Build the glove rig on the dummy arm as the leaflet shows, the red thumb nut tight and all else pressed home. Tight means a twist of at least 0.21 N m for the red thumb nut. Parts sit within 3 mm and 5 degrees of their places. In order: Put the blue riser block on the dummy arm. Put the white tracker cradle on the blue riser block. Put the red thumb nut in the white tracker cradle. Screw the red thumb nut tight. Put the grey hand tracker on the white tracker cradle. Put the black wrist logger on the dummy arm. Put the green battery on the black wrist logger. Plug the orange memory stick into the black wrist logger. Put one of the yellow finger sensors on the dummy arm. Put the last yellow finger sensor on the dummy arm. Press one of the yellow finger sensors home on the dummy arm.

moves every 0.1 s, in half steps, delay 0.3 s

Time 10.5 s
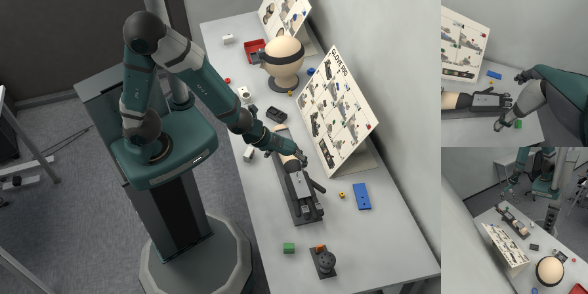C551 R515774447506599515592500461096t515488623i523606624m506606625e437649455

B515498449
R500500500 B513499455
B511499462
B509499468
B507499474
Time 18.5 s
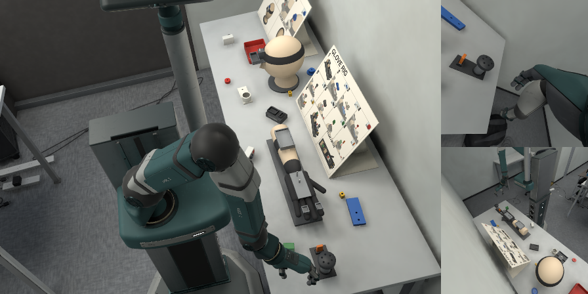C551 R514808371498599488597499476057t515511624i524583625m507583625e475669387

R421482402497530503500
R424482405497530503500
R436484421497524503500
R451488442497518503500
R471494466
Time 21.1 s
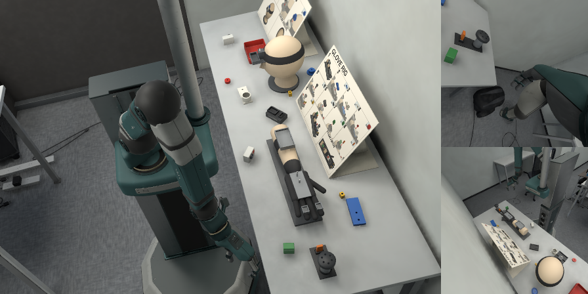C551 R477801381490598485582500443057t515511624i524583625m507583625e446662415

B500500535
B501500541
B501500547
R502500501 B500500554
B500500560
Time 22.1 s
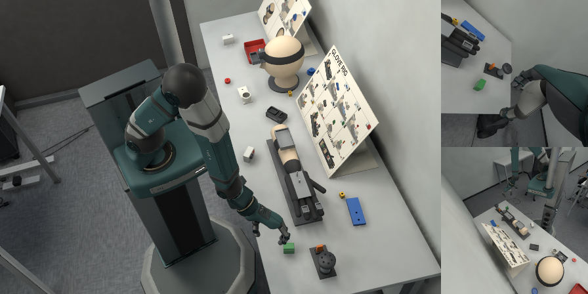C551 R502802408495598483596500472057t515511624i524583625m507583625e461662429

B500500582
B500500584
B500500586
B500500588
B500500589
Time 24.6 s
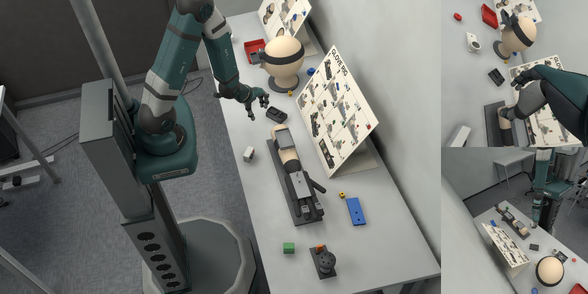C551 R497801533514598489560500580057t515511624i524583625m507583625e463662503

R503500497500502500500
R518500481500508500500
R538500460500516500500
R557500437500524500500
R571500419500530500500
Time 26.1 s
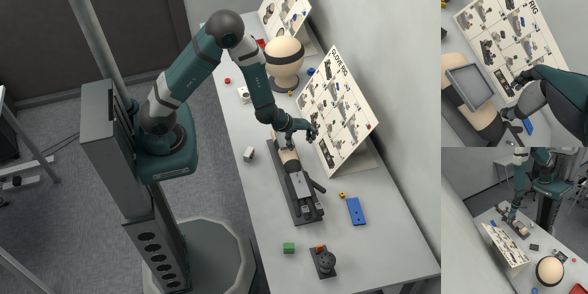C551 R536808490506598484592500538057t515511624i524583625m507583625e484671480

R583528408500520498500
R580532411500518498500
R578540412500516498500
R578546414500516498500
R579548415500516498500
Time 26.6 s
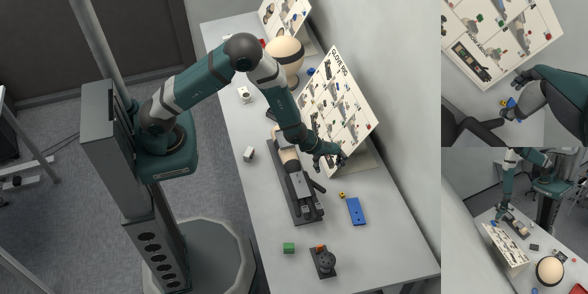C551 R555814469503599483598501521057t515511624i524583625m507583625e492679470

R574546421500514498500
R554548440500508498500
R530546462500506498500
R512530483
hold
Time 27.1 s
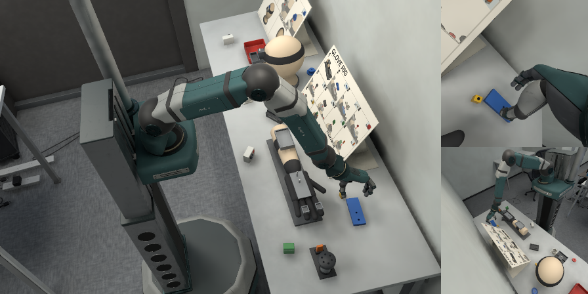C551 R574826449501599483600500507057t515511624i524583625m507583625e501696459

hold
R500500500
hold
hold
hold
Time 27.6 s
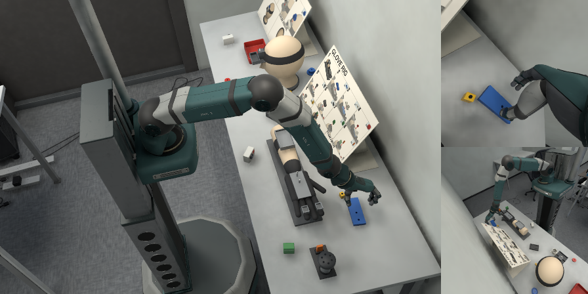C551 R577831445501598483600500506057t515511624i524583625m507583625e503703457

R496512493498498500500
R491526488496498501500
R490536484496498501500
R490536486
R494532491498500499500
R497526495
R498516499
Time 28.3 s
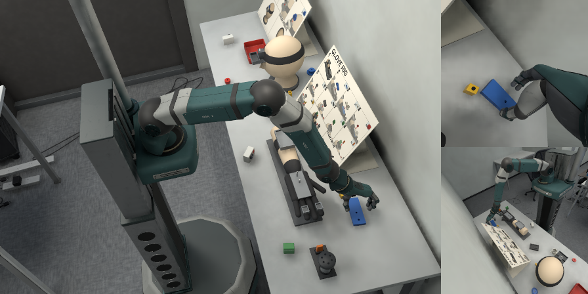C551 R575837443501598481600500507057t515511624i524583625m507583625e504707455

hold
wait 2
Rt500505500i500495500m500495500
hold
Rt500505500m500495500
Rt500504500i500495500m500495500
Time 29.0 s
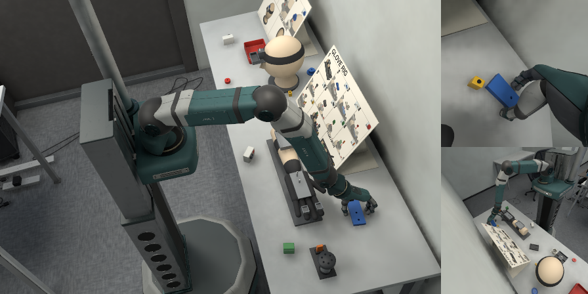C551 R575841442502598480600499507057t515511624i524583625m507583625e505711454

Rt500504500i500495500m500495500
Rt500504500i500495500m500495500
Rt500504500i500495500m500495500
Rt499500500i500495500m500498500
Rt500499500i500495500m499500500
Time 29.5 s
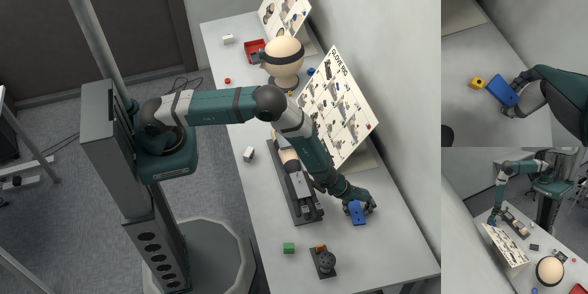C551 R575841442502598480600499507044t515517624i524577625m507575625e505711454

Ri500495500
Rt500502500i500499500m500498500
Rt501513498i500496499m500494498
Rt502523495i499491498m500489497
Rt502528493i499487497m499487496
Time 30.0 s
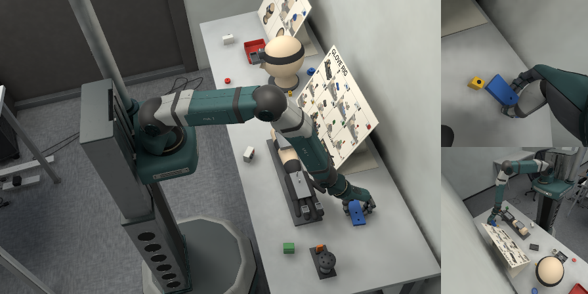C551 R575841442502598480600499507041t515517625i524572626m506573626e505711454

Rt502526493m499487496
Rt502526493i499485496m500486495
hold
hold
hold
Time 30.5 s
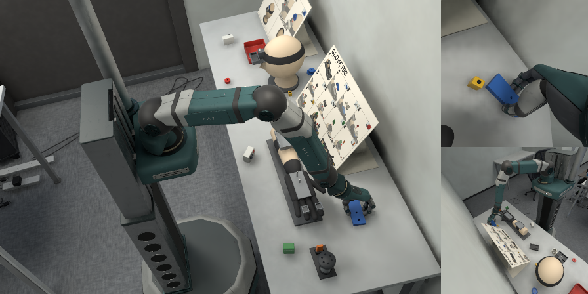C551 R575841442502598480600499507037t516521624i524572625m506572625e505711454

R498476499503504503500
R496452499510512506500
R492442500523530511500t501524493i498488497m499488496
R485448499535548518500t501519495i498491498m499490497
R482454500540560521500t501522495i498489498m499489497
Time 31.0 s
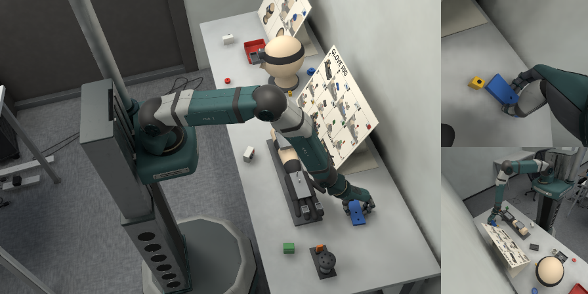C551 R574838442500598482600501505036t516520624i524571625m507571625e504707454

R482458502538564522500t502525494i499488497m499487496
R480460503536566522500t502527493i499486497m499486496
R480460503532566523500
R478458503528566524500i498487497
R477458506526566525500
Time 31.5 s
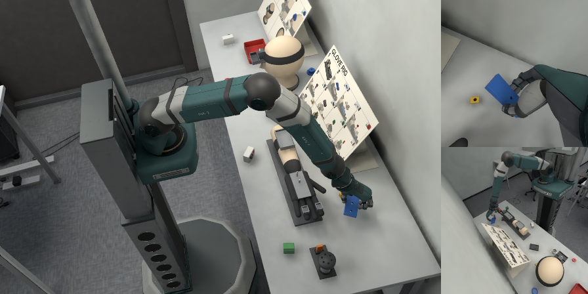C551 R570827444485598513593518467037t515520624i524571625m507571625e501698453

R471462507523568525500
R467468508519568526500
R464474511515568529500
R461478516513566530500
R457482517509566529500
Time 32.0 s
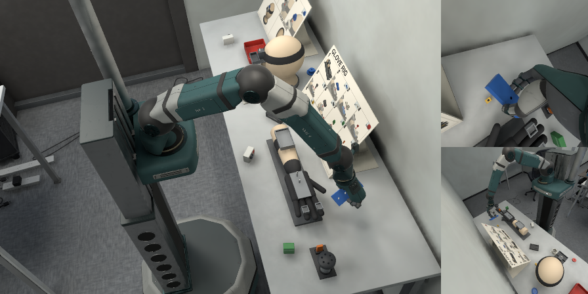C551 R564816446485587547553548429036t515520624i523571625m506571626e497691453

R455486517505566530500
R453490519501564531500
R454490523497562532500
R453488526493562532500
R453488526489560533500
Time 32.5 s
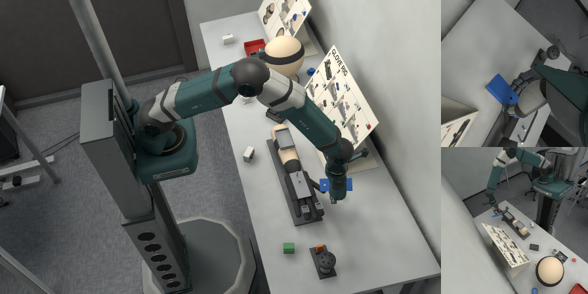C551 R553810451499579561490561421036t515520624i523571625m506571626e495686454

R454488523486558534500
R459488524481556533500
R459490524477554534500
R457492527473552533500
R459496526469550534500
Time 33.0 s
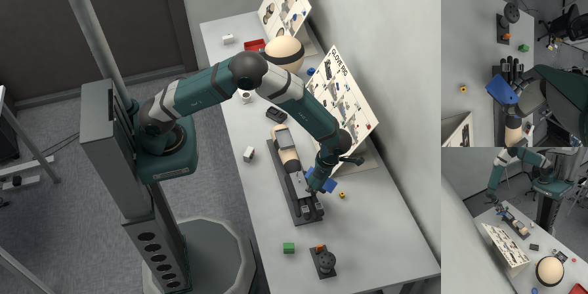C551 R542807456508585553434544439036t515520624i523571625m506571626e494684458

R461502526469546532500
R470514520473532525500
R480524513483520516500
R491520504492510508500t502524494i499488497m500488496
Rt501519496i499491498m500490497
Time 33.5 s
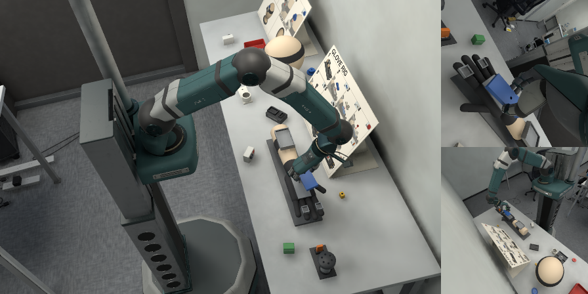C551 R530806463499597524404506474036t515520624i523571625m506571626e497688465

hold
hold
hold
R500502498500500502500
R501504496
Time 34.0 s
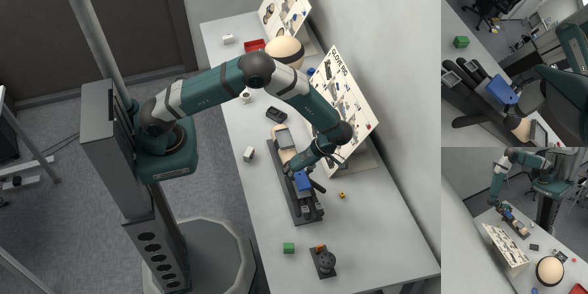C551 R528809463496598519402499480037t515519624i523571625m506571626e499691466

R501502496500500502500
hold
hold
hold
hold
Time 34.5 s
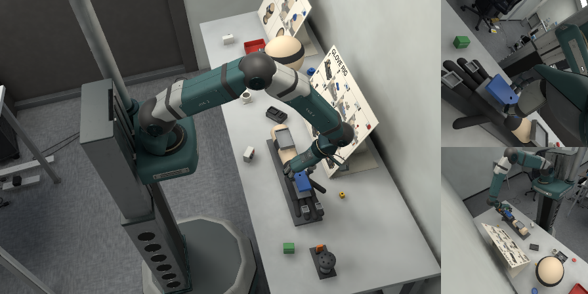C551 R528810463494598519402498481037t515519624i523571625m506571626e499692465

R498502499498502500500
R498504499
R498506499
R500508498
R500508498
R500508500
hold
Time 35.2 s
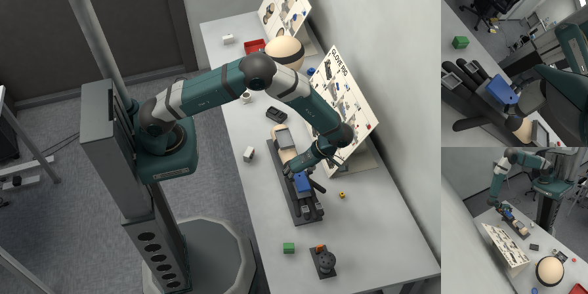C551 R527811462494598519402498482037t515519624i523571625m506571626e500693465

hold
hold
hold
hold
R500506500
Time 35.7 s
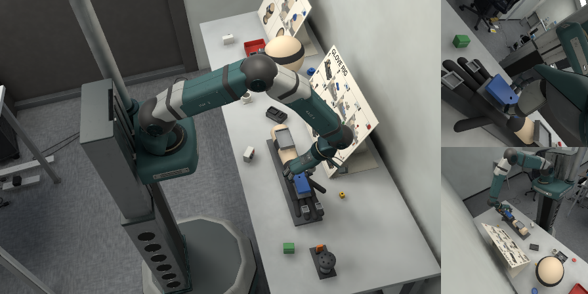C551 R527812462494598519402498482037t515519624i523571625m506571626e500693465

R500512500
R502516500
R502516500
R500518500
R500514500
R498512499
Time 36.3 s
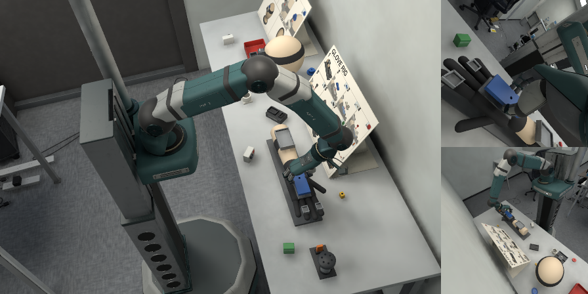C551 R528814462494598519402498482037t515519624i523571625m507571625e501695465

R500508500
R500504500
Rt502521495
Rt502524494i499489497m499489496
R500502500500500500500t502526493i499488497m499487495
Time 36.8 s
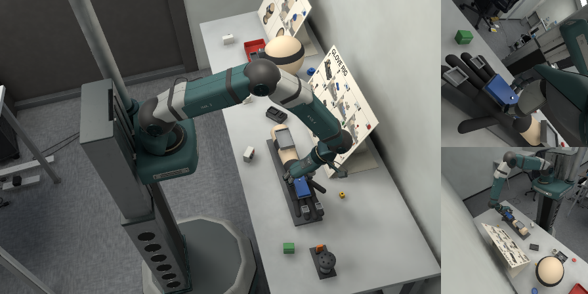C551 R528818462494598519402498482037t515519624i523571625m507571626e502697465

Rt502528493i499487497
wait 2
Rt501514497i499494499m500493498
Rt500499500i499500500m500499500
Rt500498500i500502500m500502500
Rt500496500i500504500m500504500
Rt500492500i501510500m500510500
Rm500509500
Rt500497500i500505500m500506500
hold
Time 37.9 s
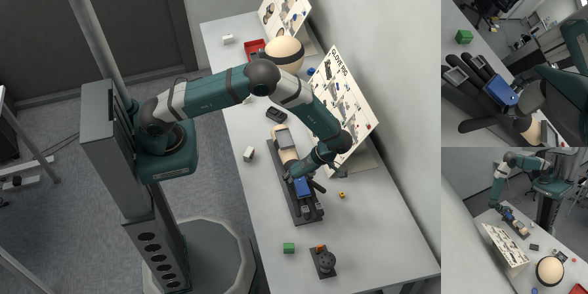C551 R528818462494598519402498482043t515516624i523574625m506574625e502698465

R499486502500498498500
R498460507501496498500
R489444531508482490500t500501500
R475444566517458477500
R462450591526440469500
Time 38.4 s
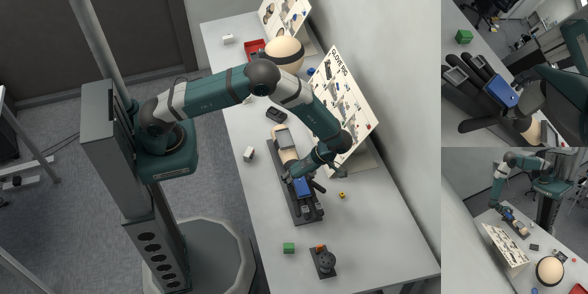C551 R528817462495598519402498481055t515511624i524581625m506582625e502696465

R460454598527432467500
R462460598527428467500
R464468599525426467500
R465478603524422470500
R464488607522420470500
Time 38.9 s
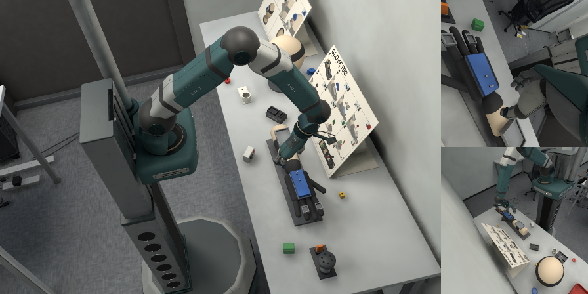C551 R521803481504594534418523447054t515512624i524581625m506582625e488675476

R466500607521418468500
R468506606521420468500
R470510608519420469500
R469512610517420469500
R467512613517420467500
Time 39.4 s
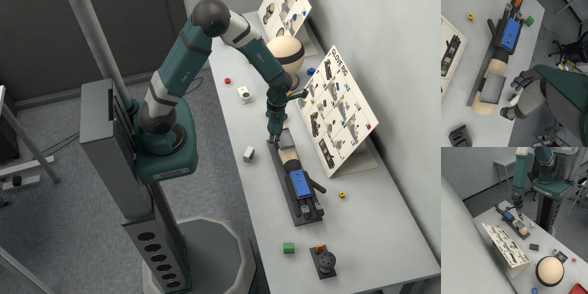C551 R511798510498583555481554418054t515512624i523581625m506582625e472663489

R464512616517422467500
R462516616516424465500
R464520616514424464500
R464530616513426462500
R463542614515430459500
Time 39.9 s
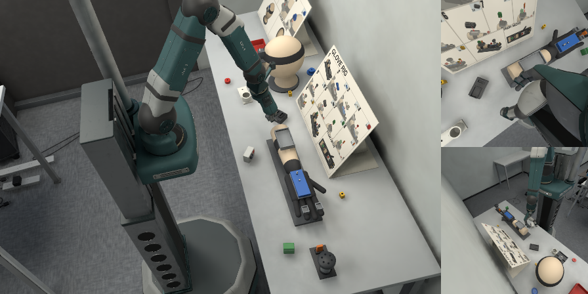C551 R502801539478578558553560440054t515512624i523581625m506582625e466663502

R462552610515434459500
R464560607515436457500
R463566603514440456500
R464570601514444456500
R470568581512454462500
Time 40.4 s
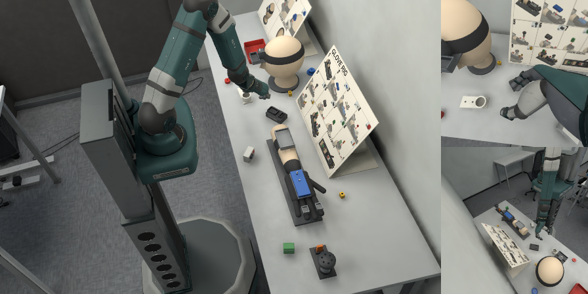C551 R493810568469581549593537497054t515512624i523581625m506582625e464674519

R482562552508470473500
R491544525507486486500
R496524509
R500508502502500500500
hold
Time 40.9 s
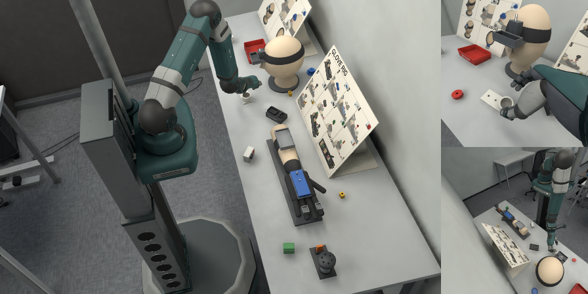C551 R485827590478587544590501543054t515512624i523581625m506582625e464698538

hold
hold
R502516500t500496500i500504500m500503500
R502530500
R502534500
R504530499
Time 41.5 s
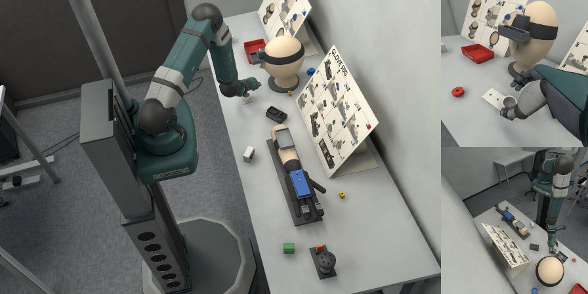C551 R485829591478586545590500543054t515512624i523581625m506582625e464699538

R503526497
R501522498
R502514500500500500500
hold
hold
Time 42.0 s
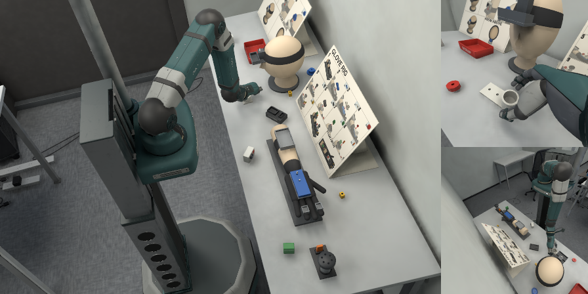C551 R486837591478587545590500543061t515509624i524585625m506585625e465706540

R500498498
Rt500505500i500495500m500495500
hold
Rt500505500i500495500m500495500
Rt500504500i500495500m500495500
Rt500504500i500495500m500495500
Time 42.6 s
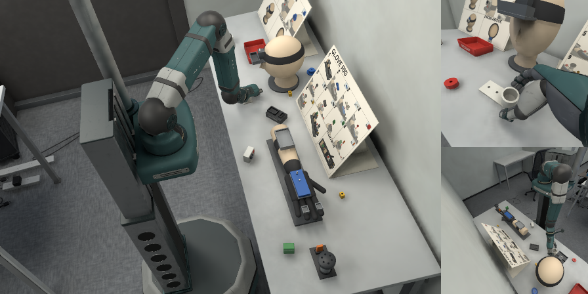C551 R486839591479587545590500543060t515509624i524584625m506584625e466708541

Rt500504500i500495500m500495500
Rt500504500i500495500m500495500
R500500500t500504500i500495500m500495500
Rt500504500i500495500m500495500
Rt500504500i500495500m500495500
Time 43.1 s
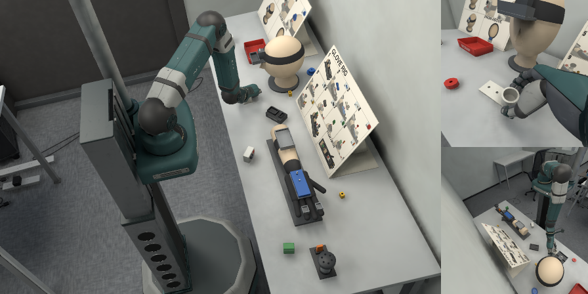C551 R486839591479587545590500543044t515516624i523576625m506575625e466708541

R500500500500498498500t500499500i501500500m500495500
R500500502493492496500t500503499i500498499m500499499
R500502502484484492500t500506499i500498499m500499499
R499500504478476487500
R499500504476472485500
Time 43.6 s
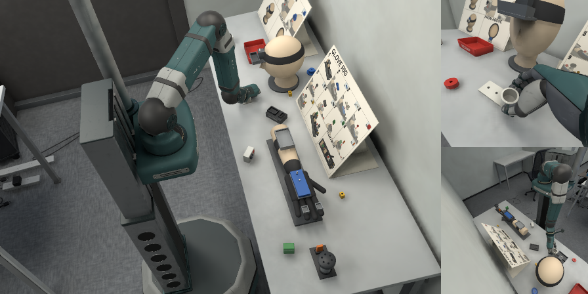C551 R486839591479587545590499544036t515519625i524571626m506569626e466708541

R498500507475466481500i500497500
R498500507475460479500
R495502505474454475500
R495502505475450471500
R493502506478448468500
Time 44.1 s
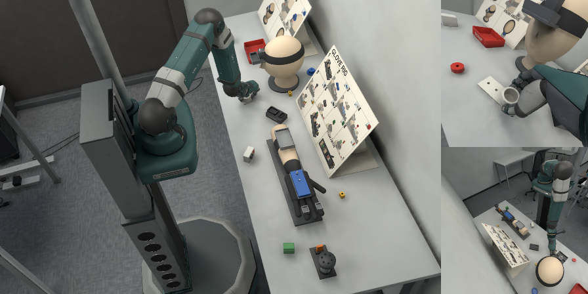C551 R486839591482596524578499562035t515520624i524571625m506569625e464704540

R493502504480446468500
R492500502483446465500
R492500502487446464500
R492502500492452465500
R494502499496456466500
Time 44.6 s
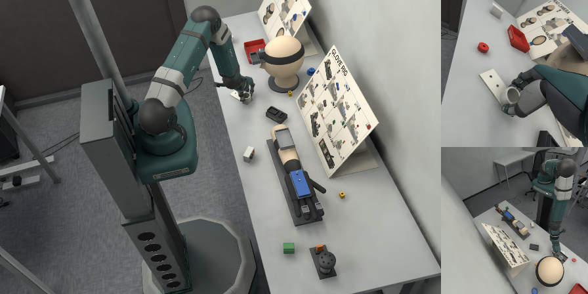C551 R485839591504600499543500590035t515520624i525571626m506569625e462703541

R493502498498462467500
R495502497499466469500
R495502497500472473500
R497502497501478477500
R498502499503488487500
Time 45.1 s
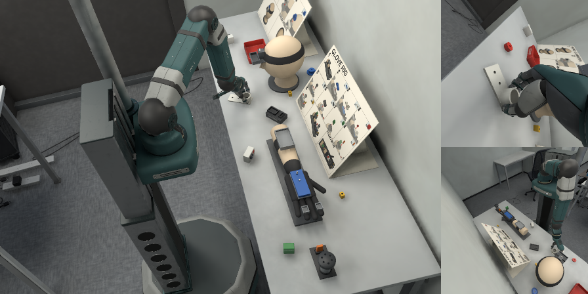C551 R485839591538593501499500600035t515520624i525570626m506570626e459704543

hold
R502500500500500500500
R502500500
hold
Rt500503500i499498500
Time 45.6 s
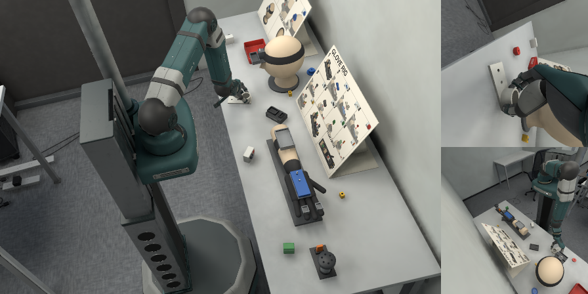C551 R484839591550587507486500599035t515520624i525571626m506570626e459705544

Rt500501500i500499500m500499500
Rt500499500i500501500m500501500
Rt500497500i500503500m500504500
Rt500495500i500505500m500506500
Rt500487500i500515500m500515500
Rt500491500i500512500m500512500
Rt500495500
hold
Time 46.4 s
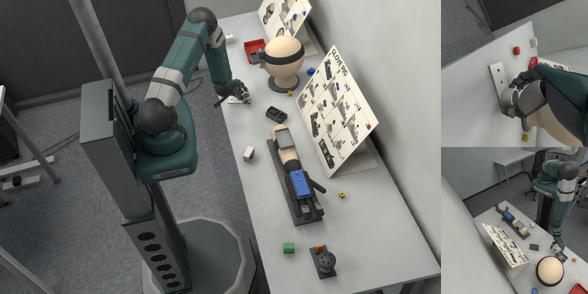C551 R485839591549587507486500599049t515514625i525577626m506577626e459705544

Ri499500500
R500498500500502502500
R502494501499514515500
R505492503498524525500
R505492503498520519500
R500496500498508509500
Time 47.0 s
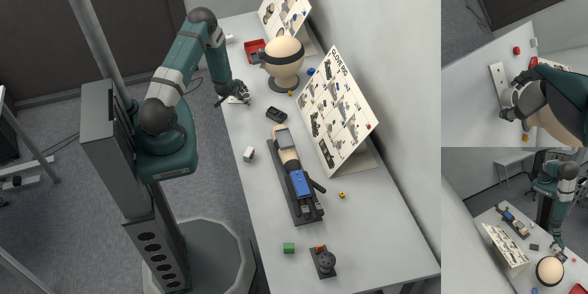C551 R485839591548587506487500599062t515508625i524585626m506585626e459705543

hold
R500500500
hold
hold
hold
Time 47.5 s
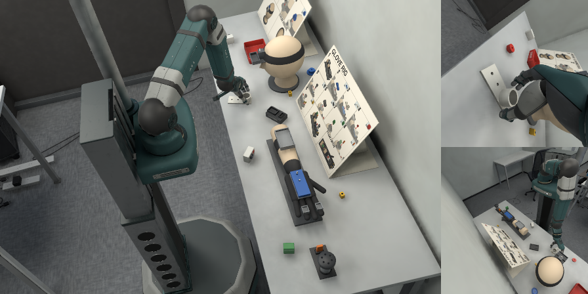C551 R485838592538592500498500600062t515508625i524585626m506585626e459703543

R501500498501518514500
R503498497502532526500
R503498497501526520500
R502498500500510508500
hold
hold
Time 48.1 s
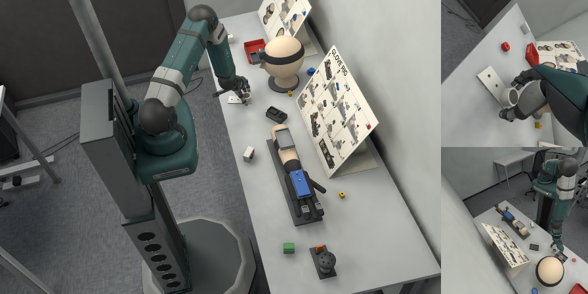C551 R485838591527596497512500599062t515508625i524585626m506585626e460702542

Rt501504500i500496500m500495500
hold
Rt500504500i500496500m500495500
Rt500504500i500496500m500494500
Rt500504500i500495500m500494500
Rt500504500i500495500m500494500
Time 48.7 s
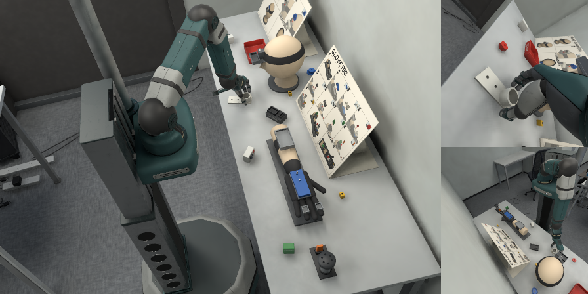C551 R485838591525597496514500599055t515512625i524582626m506581626e460702542

Rt500504500i500494500m500494500
Rt500504500i500494500m500494500
Rt500504500i500494500m500494500
Rt500504500i500494500m501494500
Rt500500499i500493500m501499500
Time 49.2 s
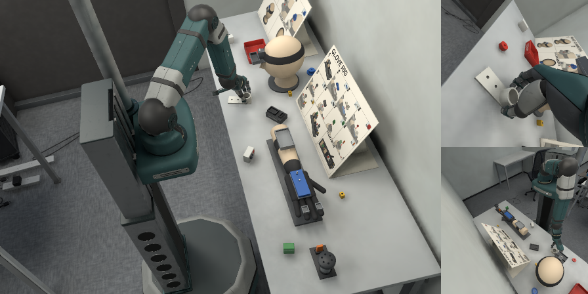C551 R485838591525597496514500599043t515516625i524575626m506573626e460702542

Rt500505499i500497499m500497498
Rt501516497i499494498m499493497
Rt502527494i499490497m499489496
Rt502528493i499488497m500488496
Ri498486496m500487495
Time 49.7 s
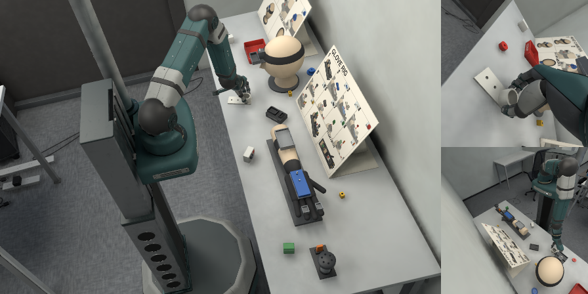C551 R485838591525597496514500599036t515517624i524568626m507568626e460702542

Rt502527493i498486496
hold
hold
R501476494
R504450481500502500500
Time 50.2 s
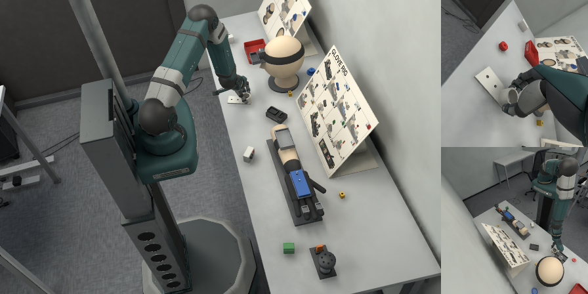C551 R485838591525597496514500599033t515520624i524569625m507567625e460702542

R513436452500508500500
R525434422500512500500
R532436410500514500500
R535436405500516498500
R536438401498518499500
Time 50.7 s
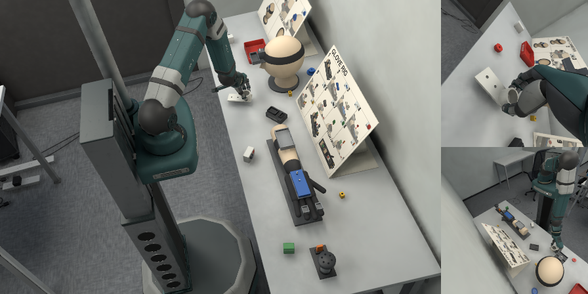C551 R486830586526597496516500599033t515521624i524569625m507567625e460694538

R537440399498520500500
R538446394498522500500
R540452392498524499500
R541458389498524499500
R543462389498526499500
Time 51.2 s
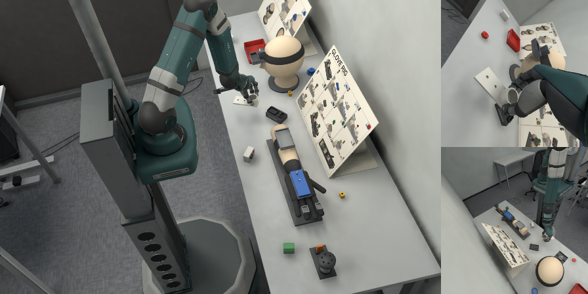C551 R495812559525596491533500594033t515521624i524569625m507567625e464673519

R543466389498528500500
R543468387498530500500
R543468387498530499500
R543466387498532499500
R547468388498532500500
